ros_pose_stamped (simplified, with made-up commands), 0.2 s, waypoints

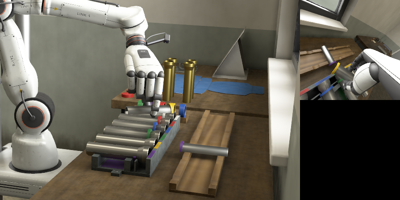R 444 -17 125, 4 -3 -100, 51 -86 5, 21, tips 22 38 177, 22 95 178, 10 64 89, -14 61 79, -31 59 72. Camera 750 -1450 495, -20 95 -23, 97 22 5
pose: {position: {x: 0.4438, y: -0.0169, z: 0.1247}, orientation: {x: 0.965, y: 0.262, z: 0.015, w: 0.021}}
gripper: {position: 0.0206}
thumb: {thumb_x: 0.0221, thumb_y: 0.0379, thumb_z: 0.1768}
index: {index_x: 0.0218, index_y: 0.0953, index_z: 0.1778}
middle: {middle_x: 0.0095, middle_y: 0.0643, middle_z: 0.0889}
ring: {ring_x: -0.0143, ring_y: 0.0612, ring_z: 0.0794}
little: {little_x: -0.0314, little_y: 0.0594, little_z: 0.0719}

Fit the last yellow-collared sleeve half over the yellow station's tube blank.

pose: {position: {x: 0.4291, y: -0.0414, z: 0.1238}, orientation: {x: 0.981, y: 0.190, z: 0.005, w: 0.028}}
gripper: {position: 0.0056}
thumb: {thumb_x: 0.0235, thumb_y: 0.0531, thumb_z: 0.1734}
index: {index_x: 0.0235, index_y: 0.0813, index_z: 0.1748}
middle: {middle_x: 0.0095, middle_y: 0.0643, middle_z: 0.0888}
ring: {ring_x: -0.0144, ring_y: 0.0615, ring_z: 0.0791}
little: {little_x: -0.0306, little_y: 0.0589, little_z: 0.0724}
